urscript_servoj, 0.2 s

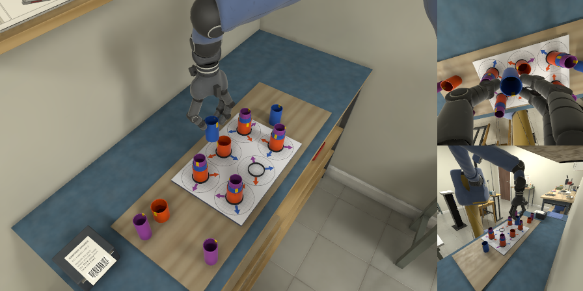R joints -4 123 -21 101 -59 29 -104, 515 -796 204, -2 4 -100, -89 -46 0, 35, tips 0 -30 176, 15 28 178, -15 28 178. Torso joints 706. Camera 583 -109 887, -9 -65 -76, -99 13 0
servoj([-0.0693, 2.1383, -0.3673, 1.7678, -1.0343, 0.5124, -1.8088])
rq_move(196)
set_thumb([0.000, -0.030, 0.176])
set_index([0.015, 0.028, 0.178])
set_middle([-0.015, 0.028, 0.178])
set_torso([0.706])

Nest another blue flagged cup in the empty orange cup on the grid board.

servoj([-0.0404, 2.1307, -0.4493, 1.7513, -1.0254, 0.5323, -1.8886])
rq_move(220)
set_thumb([0.000, -0.022, 0.174])
set_index([0.015, 0.021, 0.176])
set_middle([-0.015, 0.023, 0.176])
